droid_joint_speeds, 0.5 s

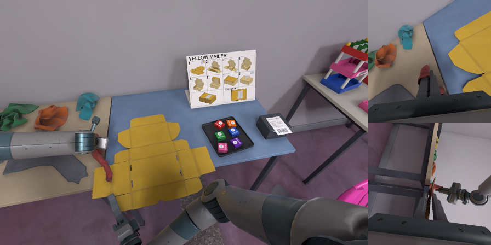R joints 36 -5 -122 77 -55 -89 24, 454 209 783, 92 38 0, 0 0 100, 16. L joints 80 38 -119 98 26 -60 -102, 726 281 838, 64 16 -75, -14 -94 -32, 3. Torso joints 787. Base. Camera 134 -15 1513, 67 -15 -73, -21 -98 0

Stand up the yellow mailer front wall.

[0.04, -0.01, 0.05, -0.09, 0.03, 0.10, 0.05, 0.87, 0.00, 0.00, 0.00, 0.00, 0.00, 0.00, 0.00, 1.00, 0.000, 0.000, 0.000, 0.000]
